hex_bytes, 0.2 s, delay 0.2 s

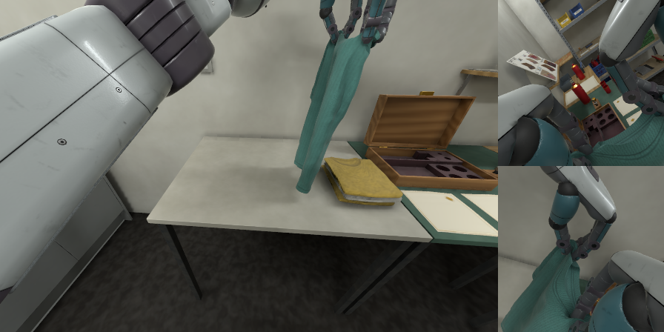R 251 -29 437, 1 100 0, 45 0 89, 0, tips 26 52 152, 30 73 154, 5 58 153. L 246 -32 581, 21 98 1, -98 21 6, 0, tips 24 -51 151, 32 -70 155, 6 -66 153. Base. Head 3 35. Camera 443, 0 57 82, 100 0 0

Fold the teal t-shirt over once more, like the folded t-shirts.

8567D5834800800800FFF80080080080080080080080080080185F82982780F7FBFFF800800800800800800800800800800800800800800
